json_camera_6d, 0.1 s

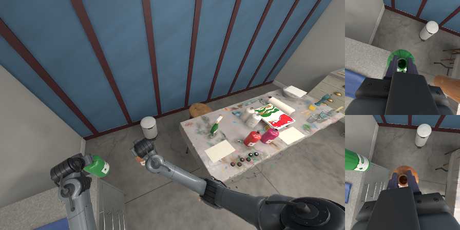R -204 192 689, -38 23 89, 74 -50 45, 27. L -470 249 638, -30 18 94, 85 -39 35, 27. Base. Head -36 48. Camera 1078, 0 -67 -74
{"right": {"position": [-0.204, 0.192, 0.689], "rotation": [-0.550, -0.835, -0.021, 0.742, -0.500, 0.446], "gripper": 0.027}, "left": {"position": [-0.470, 0.249, 0.638], "rotation": [-0.426, -0.904, 0.041, 0.854, -0.387, 0.347], "gripper": 0.027}, "base": [0.000, 0.000, 0.000], "head": [-0.628, 0.839]}

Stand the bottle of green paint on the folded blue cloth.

{"right": {"position": [-0.204, 0.191, 0.688], "rotation": [-0.550, -0.835, -0.022, 0.742, -0.500, 0.446], "gripper": 0.000}, "left": {"position": [-0.470, 0.248, 0.636], "rotation": [-0.425, -0.904, 0.039, 0.854, -0.386, 0.348], "gripper": 0.000}, "base": [0.000, 0.062, 0.085], "head": [-0.628, 0.839]}
